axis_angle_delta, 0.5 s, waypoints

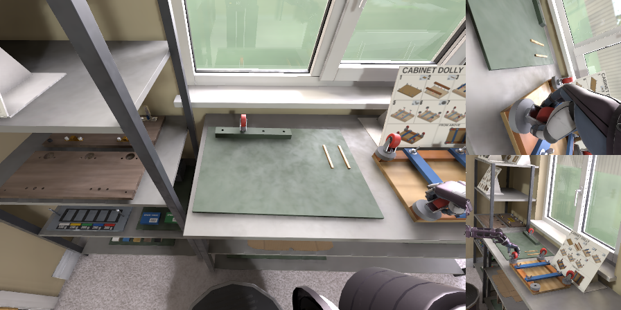R 206 -627 80, 0 -42 -91, 100 1 0, 25, tips 13 20 104, 17 57 106, 4 58 104, -11 53 102, -23 53 91. Base. Head -15 49. Camera 124 -23 557, 64 -17 -75, -26 -97 0

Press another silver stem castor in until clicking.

position: 0.0 0.0 -0.1; rotation: 0.67 -0.05 0.74 0.6; gripper: 4.1; thumb: -0.1 -0.8 0.0; index: 0.1 0.9 -0.1; middle: 0.0 0.8 0.1; ring: 0.0 1.2 0.0; little: 0.0 1.3 0.0
base: 0.0 0.0 0.0
head: 0.1 0.0
